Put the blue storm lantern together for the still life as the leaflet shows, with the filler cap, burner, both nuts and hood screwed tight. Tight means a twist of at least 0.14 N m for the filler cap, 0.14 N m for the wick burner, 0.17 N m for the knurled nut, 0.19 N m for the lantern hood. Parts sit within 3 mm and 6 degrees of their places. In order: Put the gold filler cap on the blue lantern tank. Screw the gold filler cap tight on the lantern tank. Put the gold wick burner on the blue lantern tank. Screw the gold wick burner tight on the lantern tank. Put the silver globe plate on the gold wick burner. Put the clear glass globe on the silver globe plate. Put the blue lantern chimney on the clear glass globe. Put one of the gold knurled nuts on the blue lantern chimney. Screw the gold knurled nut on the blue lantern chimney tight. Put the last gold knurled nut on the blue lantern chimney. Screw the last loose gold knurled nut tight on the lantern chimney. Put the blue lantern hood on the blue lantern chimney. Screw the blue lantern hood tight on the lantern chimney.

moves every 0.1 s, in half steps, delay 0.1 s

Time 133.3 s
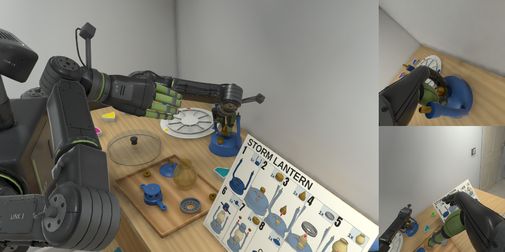C531 R473599455529560575594498465096t515488623i521606624m504606625r487607622l472604602e454599359 L527694565500600500514500401022t515473624i524438625m506433625r490457556l478458551e453638546

L496502499
L497500498
L498502499
L498504499
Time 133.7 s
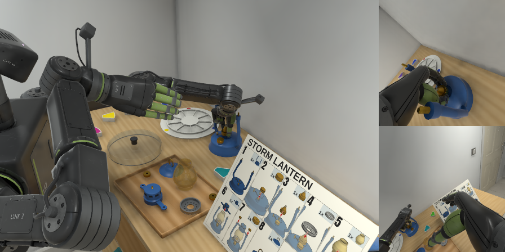C531 R473599455529560575594498465096t515488623i521606624m504606625r487607622l472604602e454599359 L527694565501600500514500401022t515473624i524438625m506433625r490457556l478458551e453639546

L498496499t501483495i499506498m500511495
Lm500511496
hold
hold
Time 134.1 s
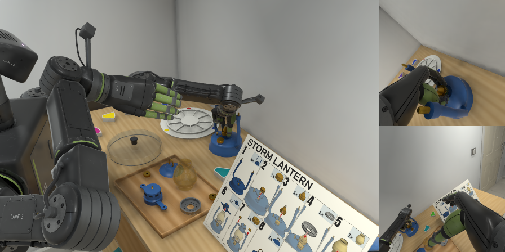C531 R473599455529560575594498465096t515488623i521606624m504606625r487607622l472604602e454599359 L527695565500600500514500401022t515473624i524438625m506434625r490457556l478458551e453639546

hold
hold
L497498498t501486496i499504499m500509496
hold
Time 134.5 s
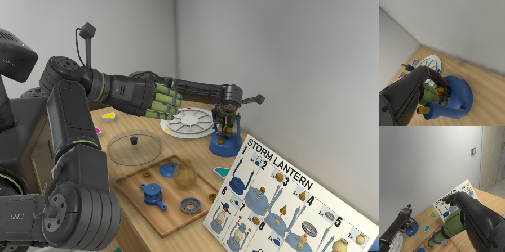C531 R473599455529560575594498465096t515488623i521606624m504606625r487607622l472604602e454599359 L527694565500600500514500401022t515473624i524438625m506433625r490457556l478458551e453639546

L497500498
hold
L498502499500502500500
L500500500500506500500m500509497
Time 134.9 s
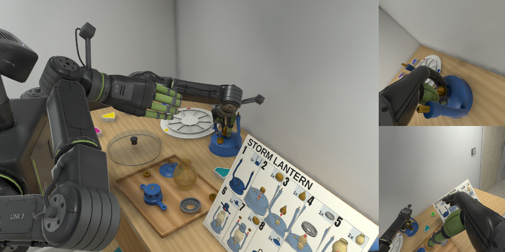C531 R473599455529560575594498465096t515488623i521606624m504606625r487607622l472604602e454599359 L527695565501600500514500401022t515473624i524438625m506433624r490457556l478458551e453639546

L500500500500510500500t501484496i499505499m500510497
L499500502500512500500t501482495i499507498m500511496
L497500500500512500500t501480494m500512496
L497500500500512500500
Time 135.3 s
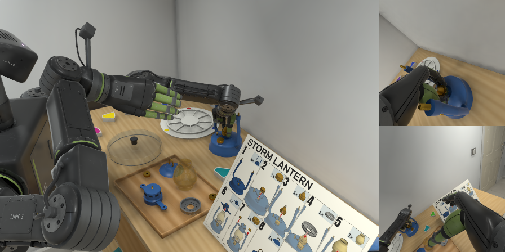C531 R473599455529560575594498465096t515488623i521606624m504606625r487607622l472604602e454599359 L527695565500600500507500400022t515473624i524438625m506433624r490457556l478458551e452639548

L496500499500512500500
L496500499500512500500
L496500499500510500500
L495500496500510500500
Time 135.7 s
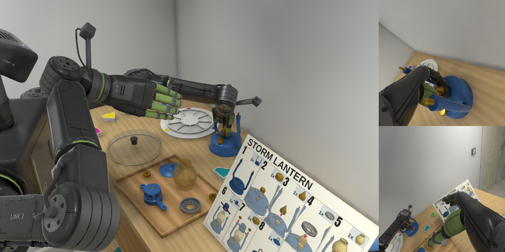C531 R473599455529560575594498465096t515488623i521606624m504606625r487607622l472604602e454599359 L526695565500600500498500400022t515473624i524438625m506433625r490457556l478458551e450639551

L495500496500512500500
L498500496500514500500
L500500497500512500500
L500500497500512500500
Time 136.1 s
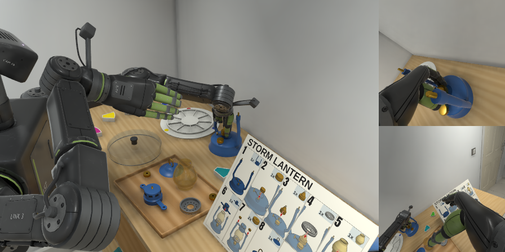C531 R473599455529560575594498465096t515488623i521606624m504606625r487607622l472604602e454599359 L526695565500600500489500401022t515472624i524438625m506433625r490457556l478458551e448639554

L500500497499512502500
L501500498499512502500
L501500498500512500500
L500500500501512498500
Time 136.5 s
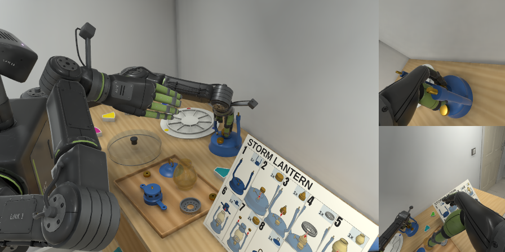C531 R473599455529560575594498465096t515488623i521606624m504606625r487607622l472604602e454599359 L527695564500600500481500402022t515472624i524438625m506433625r490457556l478458551e447639555

L497500500500512500500
L497498500500512500500
L496500499500512500500
L496500499498512499500t501482495m499511496
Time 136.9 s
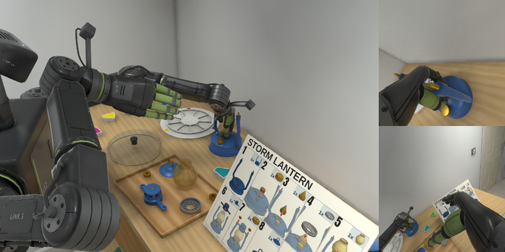C531 R473599455529560575594498465096t515488623i521606624m504606625r487607622l472604602e454599359 L527695565500600500471500404022t515472624i524438625m506433625r490457556l478458551e444639558

L497500498500508500500t501485496i499504498m499510496
L498500499500504500500t501483495i499506498m500511496
Lt502481494i499507498m500512495
Lt502480494
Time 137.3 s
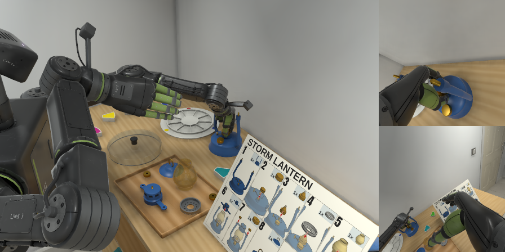C531 R473599455529560575594498465096t515488623i521606624m504606625r487607622l472604602e454599359 L527695565500600500467500406022t515473624i524438625m506433624r490457556l478458551e443639559

hold
L498498499t501480494i498507498
L497494498
L497492498
L498492499t500486497i499504499m500509497
